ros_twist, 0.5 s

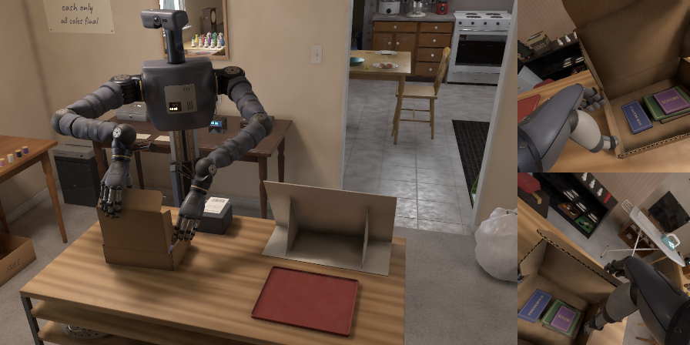R 656 -224 222, -3 2 -100, 92 -40 -4, 96, tips 15 -13 123, 21 106 124, 4 107 125, -13 107 122, -28 105 102. L 653 -55 100, -10 -29 -95, -95 33 0, 63, tips 15 -8 124, 21 -85 125, 4 -86 125, -12 -86 122, -28 -88 109. Base. Camera 2014 -47 945, -89 17 -43, 20 98 -3

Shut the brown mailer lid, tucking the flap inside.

right_twist: {linear: {x: -0.034, y: 0.016, z: -0.008}, angular: {x: 0.00, y: 0.00, z: 0.00}}
right_gripper: {position: 0.096}
right_thumb: {thumb_x: 0.000, thumb_y: 0.000, thumb_z: 0.000}
right_index: {index_x: 0.000, index_y: 0.000, index_z: 0.000}
right_middle: {middle_x: 0.000, middle_y: 0.000, middle_z: 0.000}
right_ring: {ring_x: 0.000, ring_y: 0.000, ring_z: 0.000}
right_little: {little_x: 0.000, little_y: 0.000, little_z: 0.000}
left_twist: {linear: {x: -0.002, y: -0.003, z: -0.043}, angular: {x: -0.01, y: 0.00, z: 0.00}}
left_gripper: {position: 0.062}
left_thumb: {thumb_x: 0.000, thumb_y: 0.000, thumb_z: 0.000}
left_index: {index_x: 0.000, index_y: 0.000, index_z: 0.000}
left_middle: {middle_x: 0.000, middle_y: 0.000, middle_z: 0.000}
left_ring: {ring_x: 0.000, ring_y: 0.000, ring_z: 0.000}
left_little: {little_x: 0.000, little_y: 0.000, little_z: 0.000}
cmd_vel: {linear: {x: 0.000, y: 0.000}, angular: {z: 0.002}}
